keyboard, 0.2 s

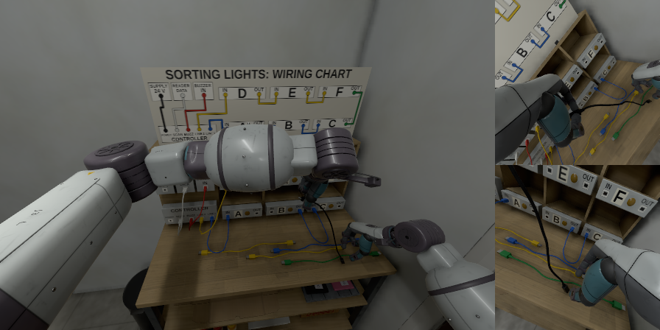R 392 625 456, -22 97 -3, -12 0 99, 16, tips 21 32 153, 23 84 155, 9 54 93. L 179 377 447, -17 99 4, -22 1 -97, 0, tips 25 -45 132, 27 -73 134, 9 -55 79. Base. Head 0 29. Camera 695, 0 48 88, 100 0 0

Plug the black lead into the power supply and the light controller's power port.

R> a8 f3 s1 e1 j1 L> a10 s1
